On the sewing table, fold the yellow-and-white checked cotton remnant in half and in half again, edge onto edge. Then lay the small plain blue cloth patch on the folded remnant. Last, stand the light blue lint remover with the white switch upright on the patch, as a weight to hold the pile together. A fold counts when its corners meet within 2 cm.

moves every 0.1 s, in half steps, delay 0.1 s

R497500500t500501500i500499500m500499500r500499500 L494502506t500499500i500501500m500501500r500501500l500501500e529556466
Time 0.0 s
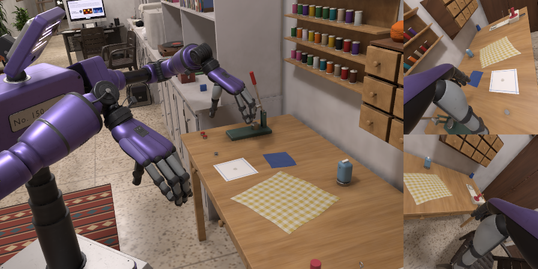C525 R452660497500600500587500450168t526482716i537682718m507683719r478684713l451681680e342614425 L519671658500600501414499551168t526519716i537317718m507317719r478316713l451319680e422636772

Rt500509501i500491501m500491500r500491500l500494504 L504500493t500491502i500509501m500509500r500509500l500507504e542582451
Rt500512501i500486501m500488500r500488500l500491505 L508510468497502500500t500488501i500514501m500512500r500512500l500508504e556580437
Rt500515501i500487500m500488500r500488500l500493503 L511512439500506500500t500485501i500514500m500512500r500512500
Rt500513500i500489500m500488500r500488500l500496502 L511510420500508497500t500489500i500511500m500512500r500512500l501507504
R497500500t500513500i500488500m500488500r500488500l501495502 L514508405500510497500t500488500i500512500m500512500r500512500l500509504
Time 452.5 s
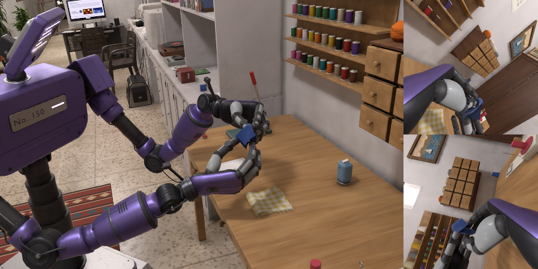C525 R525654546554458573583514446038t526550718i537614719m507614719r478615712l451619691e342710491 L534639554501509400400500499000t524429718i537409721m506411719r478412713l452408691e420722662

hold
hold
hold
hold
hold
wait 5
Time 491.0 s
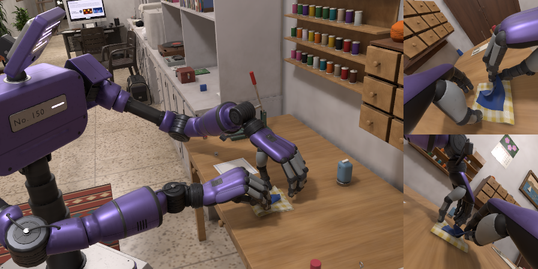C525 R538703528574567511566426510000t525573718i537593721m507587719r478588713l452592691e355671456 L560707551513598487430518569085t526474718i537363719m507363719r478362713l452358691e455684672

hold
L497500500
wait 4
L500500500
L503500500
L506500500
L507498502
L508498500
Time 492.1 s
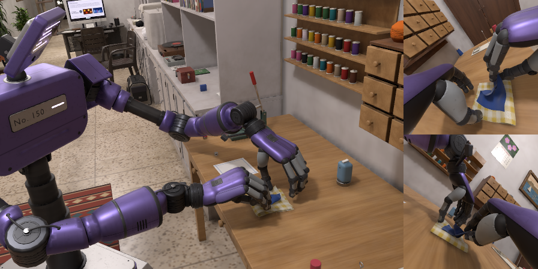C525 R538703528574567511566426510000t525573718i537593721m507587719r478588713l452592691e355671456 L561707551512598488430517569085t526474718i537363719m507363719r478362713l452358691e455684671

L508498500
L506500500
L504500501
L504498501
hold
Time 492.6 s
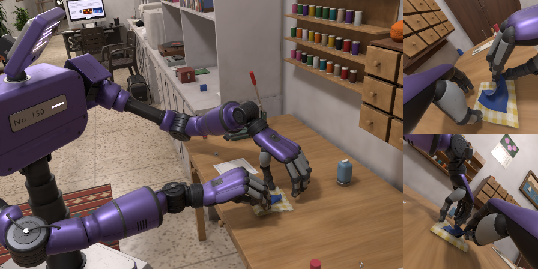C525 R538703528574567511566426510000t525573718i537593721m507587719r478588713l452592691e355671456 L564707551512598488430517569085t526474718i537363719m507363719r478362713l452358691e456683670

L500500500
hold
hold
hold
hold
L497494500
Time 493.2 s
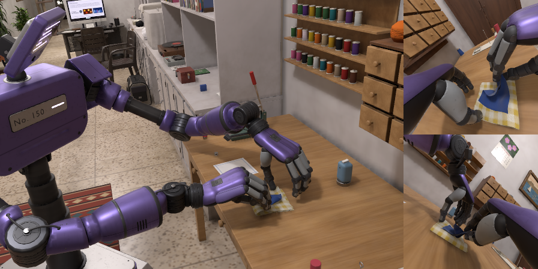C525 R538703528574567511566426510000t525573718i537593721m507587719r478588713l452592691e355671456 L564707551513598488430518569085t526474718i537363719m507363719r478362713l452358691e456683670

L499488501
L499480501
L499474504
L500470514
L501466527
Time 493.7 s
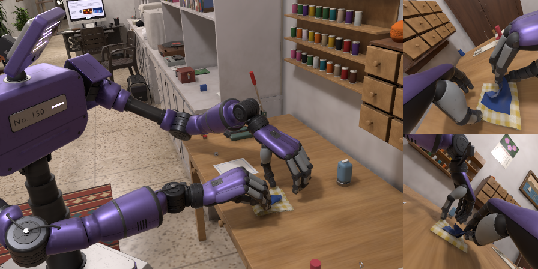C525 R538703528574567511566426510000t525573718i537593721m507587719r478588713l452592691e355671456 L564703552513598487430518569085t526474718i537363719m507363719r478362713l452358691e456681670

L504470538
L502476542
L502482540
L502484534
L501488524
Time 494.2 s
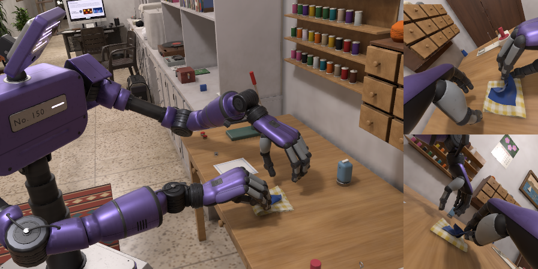C525 R538703528574567511566426510000t525573718i537593721m507587719r478588713l452592691e355671456 L566696562514598487430519569085t526474718i537363719m507363719r478362713l452358691e457680677

L501492518
L498496510
hold
hold
hold
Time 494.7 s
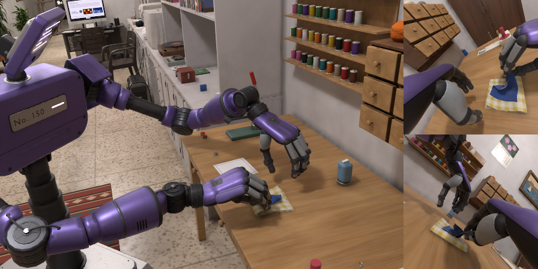C525 R538703528574567511566426510000t525573718i537593721m507587719r478588713l452592691e355671456 L566695565513598487430518569085t526474718i537363719m507363719r478362713l452358691e458679679

hold
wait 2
R501488507500498500500 L498492513500502500500
R507476513 L498486530501504499500
R512462521499496501500 L501476547504508499500
R514458526499494501500 L499474554506510500500
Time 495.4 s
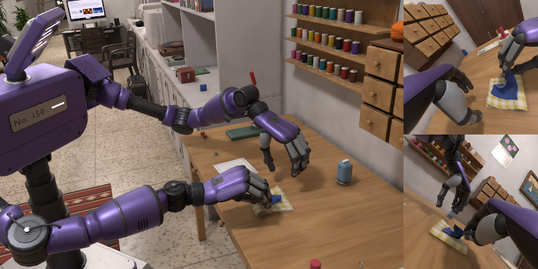C525 R539701529574567512566426510000t525573718i537593721m507587719r478588713l452592691e356670457 L566693568513598488431518570085t526474718i537363719m507363719r478362713l452358691e458678681

R515454524499494501500 L501470555506510500500
R517456526499494501500e536444523 L501472555506510500500
R519452529500496503500e538442530 L502470554506510500500
R518452530500496503500e539444535 L505468554506512500500
R518452533499496501500 L505464554506512500500
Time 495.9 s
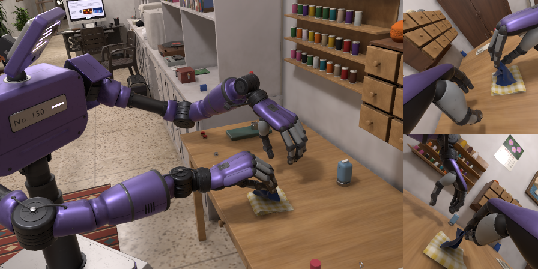C525 R545690536572568515567427514000t525573718i537593721m507588720r478588713l452592691e363656459 L567686582514599492439516577085t526474718i537363719m507363719r478362713l452358691e459673690

R518452533499496501500 L505464551507512499500
R521454536499496501500 L506462547507512496500
R522452534499498501500 L506462547507512496500
R522454537497498503500 L505464545507512496500
R522454540 L506466544507512496500
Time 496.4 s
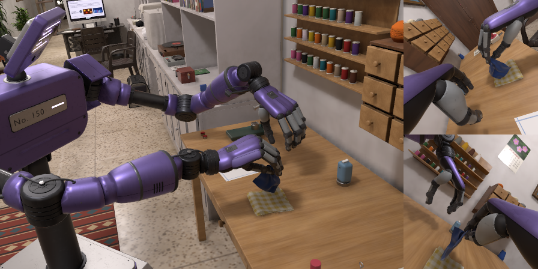C525 R551678546569570518568429517000t525573718i537593721m507588720r478588713l452592691e371641466 L569677596517598495449513585085t526474718i537363719m507363719r478362713l452358691e461666697

R519462534499500501500 L505468537507510496500
R515472530499498501500 L502474528507508496500
R512476521 L498482518507506496500
R508484514 L500486514506504497500
R501492507
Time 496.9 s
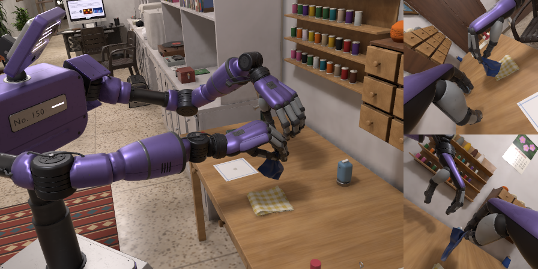C525 R557669555567572519570431519000t525573718i537593721m507588720r478588713l452592691e377628477 L571669605522598499458510590085t526474718i537363719m507363719r478362713l452358691e462661700

L499496501500500500500
hold
L497500500
hold
hold
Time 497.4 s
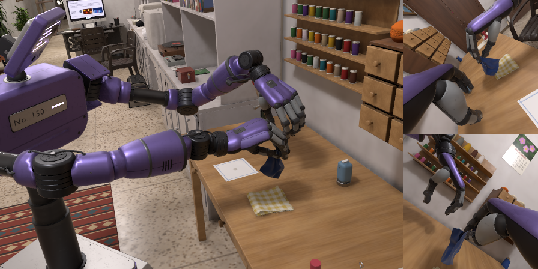C525 R558668555567572518569430519000t525573718i537593721m507588720r478588713l452592691e377628478 L571668606522597500459509591085t526474718i537363719m507363719r478362713l452358691e463660700

R494502500
R494504500
hold
hold
hold
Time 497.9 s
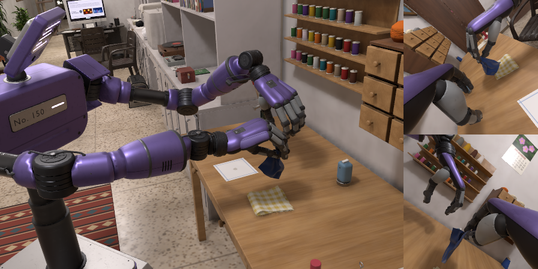C525 R558668555567572518569430519000t525573718i537593721m507588720r478588713l452592691e377628477 L571668606522597500459509591085t526474718i537363719m507363719r478362713l452358691e463660701

hold
hold
hold
hold
hold
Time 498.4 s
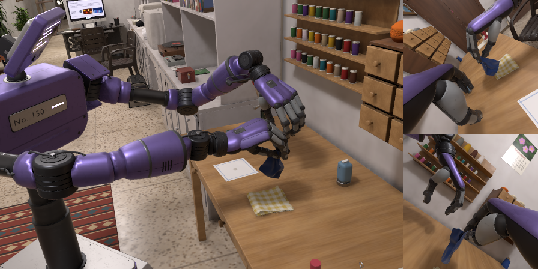C525 R558668556567572518569430519000t525573718i537593721m507588720r478588713l452592691e377628477 L571668606522597500459509591085t526474718i537363719m507363719r478362713l452358691e463660701

hold
hold
hold
hold
hold
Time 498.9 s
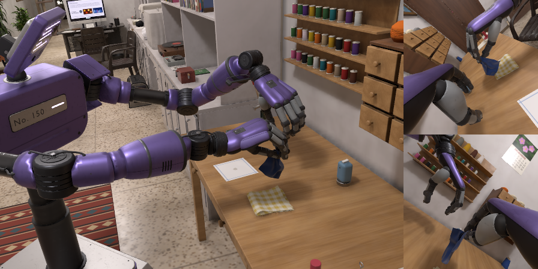C525 R558668556567572518569430519000t525573718i537593721m507588720r478588713l452592691e377628477 L571668606522597500459509591085t526474718i537363719m507363719r478362713l452358691e463660701

hold
R490510496
R483520491
R479532487e497526500
R478536486e496532499
R476538484
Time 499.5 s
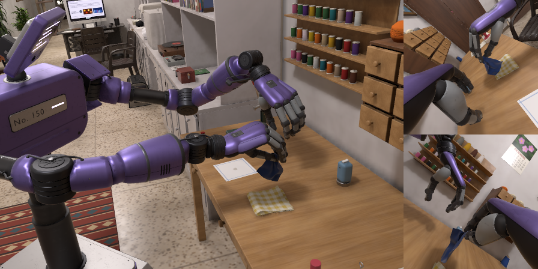C525 R555672554568571518569430519000t525573718i537593721m507588720r478588713l452592691e376631474 L571668606522598500459509591085t526474718i537363719m507363719r478362713l452358691e463660701

R475540483500500500500
R475540483501502499500
R476542481501502499500
R478540483503502497500
R478536480501502496500
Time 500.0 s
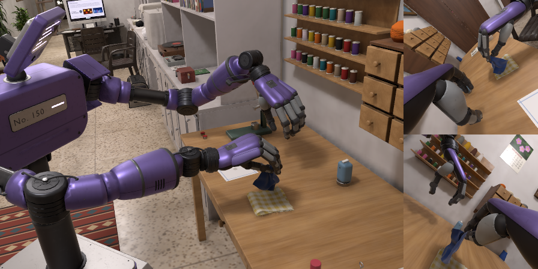C525 R550682549569571517568429517000t525573718i537593721m507588720r478588713l452592691e371643467 L571668606522598500459509591085t526474718i537363719m507363719r478362713l452358691e462660700

R476536478500502497500
R476534478500504497500
R476536476503504497500e484552501
R476536478503504497500
R478534474500504497500
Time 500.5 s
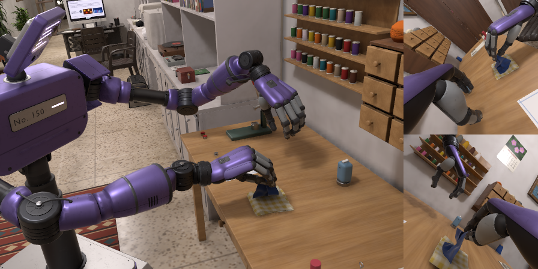C525 R544691543572568515567427514000t525573718i537593721m507588720r478588713l452592691e365657462 L571668606522598500459509591085t526474718i537363719m507363719r478362713l452358691e463660700

R478532477500506497500
R479532476501506499500
R478532477501506499500
R482528476500506500500
R485524481500506500500
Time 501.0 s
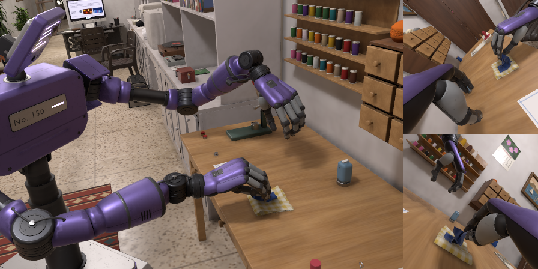C525 R539699535574567511566425510000t525573718i537593721m507588720r478588713l452592691e358669459 L571668606522598500459509591085t526474718i537363719m507363719r478362713l452358691e462660700

R490514487500506500500e501512510
R490514490e504506510
hold
hold
hold
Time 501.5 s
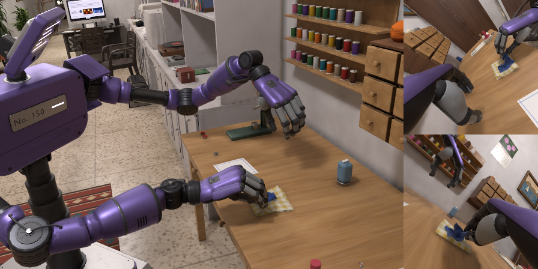C525 R536703532574566508566425507000t525573718i537593721m507588720r478588713l452592691e355673458 L571668606522597500459509591085t526474718i537363719m507363719r478362713l452358691e463660701

hold
R497500500
hold
hold
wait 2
R499496499499502501500t504523491i499485494m500496497r500503501l500503501
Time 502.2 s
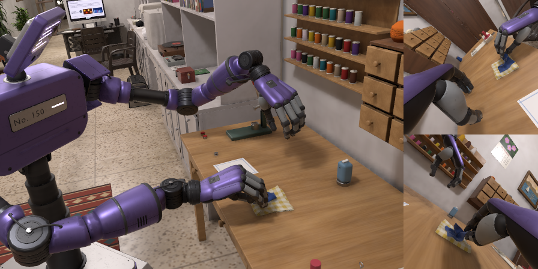C525 R536703532574567508566426507000t525573718i537593721m507588720r478588713l452592691e355673458 L571668606522597500459509591085t526474718i537363719m507363719r478362713l452358691e462660701

R497494497t502502497i500505500m500511500r499512501l498512501
R496492499500502503500t502481500i499520499m500530503r500521500l499524501
R494496497t502478500i499525499m500524500r500525500l501520500
R496494499500500503500t500470501i499521499m500514498r501517499l501514499
R496496499499500504500t499484500m500508498r500512500l501511499
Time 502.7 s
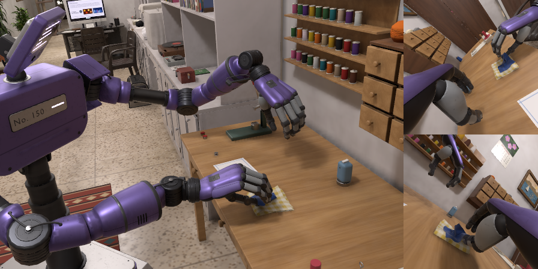C525 R536702531573568507568427506032t527555717i537614720m507614720r478613713l452615692e356670457 L571668606522597500459509591085t526474718i537363719m507363719r478362713l452358691e462660701

R496494499499502504500i500503500
R496494499499502504500t500499501
R497496497501502504500
R497494497501502504500
R496494499
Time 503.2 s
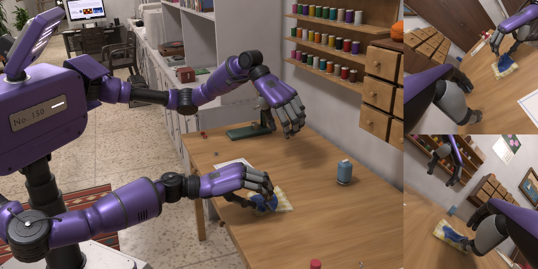C525 R536701530571571506570429505050t526543718i537620719m507620719r478621713l452624691e357667456 L571668606522597500459509591085t526474718i537363719m507363719r478362713l452358691e462660701

R494492497497500503500
R489496491499500504500
R480492486499500504500
R471488478500500506500
R462482467500500508500e492460463
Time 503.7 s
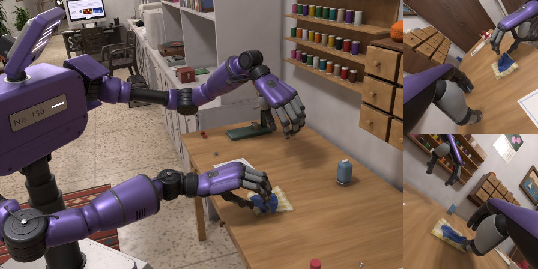C525 R533699528569573505572431506050t526544718i537620719m507620719r478621713l452624691e357663453 L571668606522598500459509591085t526474718i537363719m507363719r478362713l452358691e462660701

R450476448500500511500e484438443
R442472431498498516500e474420430
R440468418498496518500e470406429
R443468416498496521500e468396433
R446466416498498521500e471388442
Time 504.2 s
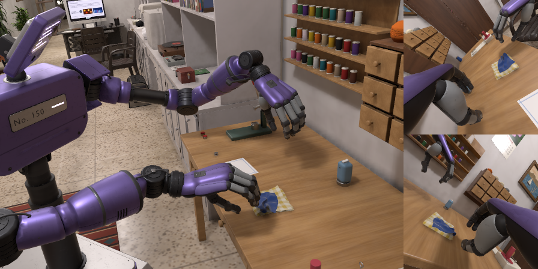C525 R519692512562579504578438506050t526544718i537620719m507620719r478621713l452624691e348649436 L571668606522598500459509591085t526474718i537363719m507363719r478362713l452358691e463660700

R446468416498498521500e470388449
R445468414498498521500e468388456
R446468416498498521500e468388464
R452470424500498520500e473398476
R460474436500498517500e482412487
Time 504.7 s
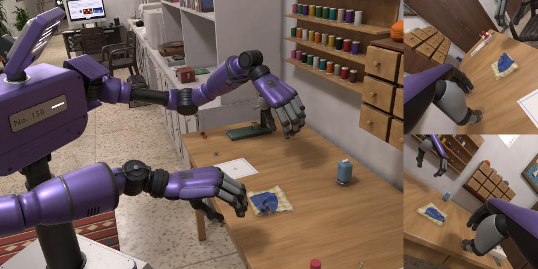C525 R504684490550587504586450507050t526544718i537620719m507620719r478621713l452624691e336625419 L571668606522598500459509591085t526474718i537363719m507363719r478362713l452358691e463660700

R468482453498498513500
R476486467498500510500
R485494481
hold
hold
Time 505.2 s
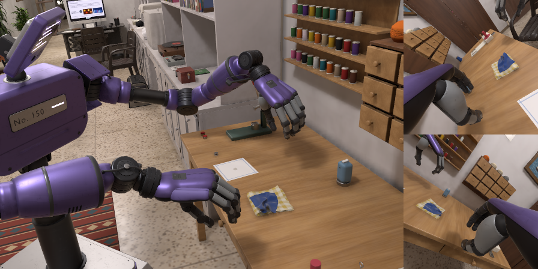C525 R498680480543590505590457508050t526544718i537620719m507620719r478621713l452624691e328611414 L571668606522597500459509591085t526474718i537363719m507363719r478362713l452358691e463660700

hold
R497500500499500501500
hold
L495502486
L489512463499498501500
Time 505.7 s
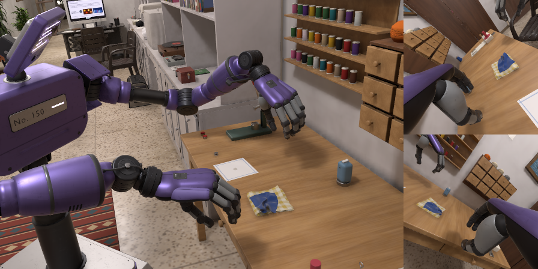C525 R498681480542591504590458508050t526544718i537620719m507620719r478621713l452624691e329609415 L571668606522597500459509591085t526474718i537363719m507363719r478362713l452358691e463660701

L485522436496496504500
L483528413493494504500
L480530402493492504500
L477530399493492504500
L477528399491494503500
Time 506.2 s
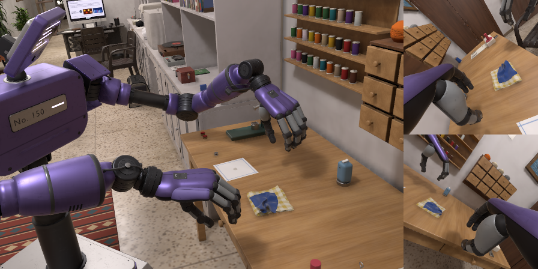C525 R498681480542591504590458508050t526544718i537620719m507620719r478621713l452624691e329609415 L567675586517598496454511588085t526474718i537363719m507363719r478362713l452358691e463664690

L477530399491494503500
L477532399491494503500
L479530398490494501500
L477530399490494501500e494514428
L477530399490494501500
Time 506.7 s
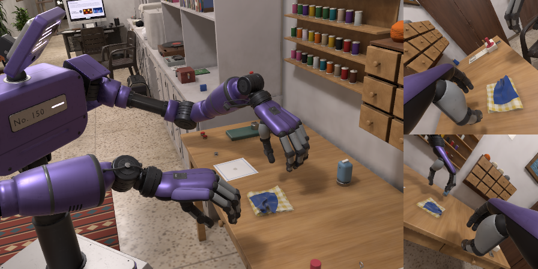C525 R498681480542591504590458508050t526544718i537620719m507620719r478621713l452624691e329609415 L562683558512599491447514584085t526474718i537363719m507363719r478362713l452358691e463668674

L477532399490494501500
L476536401492494500500
L477542405493496498500
L476550409
L478552426
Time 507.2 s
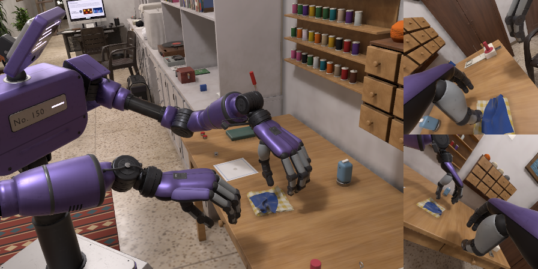C525 R498681480542591504590458508050t526544718i537620719m507620719r478621713l452624691e329609415 L557693532508599487443516581085t526474718i537363719m507363719r478362713l452358691e460671657

L484548452
L492538477
L494532491
L496522496
L496516499
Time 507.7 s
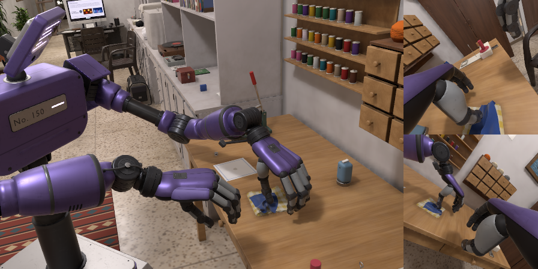C525 R498680480542591504590458508050t526544718i537620719m507620719r478621713l452624691e329609415 L555704523510599486443517580085t526474718i537363719m507363719r478362713l452358691e457676650

L497508500
L499504501
L500500500
L503500500
L508498500
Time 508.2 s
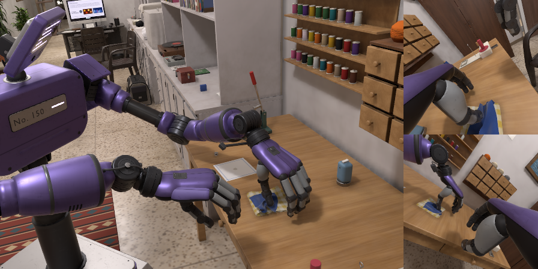C525 R498680480542591504590458508050t526544718i537620719m507620719r478621713l452624691e329609415 L555706522510598485443518580085t526474718i537363719m507363719r478362713l452358691e456678651

L511498500
L514498500
L514500500
L514498500
L511498500
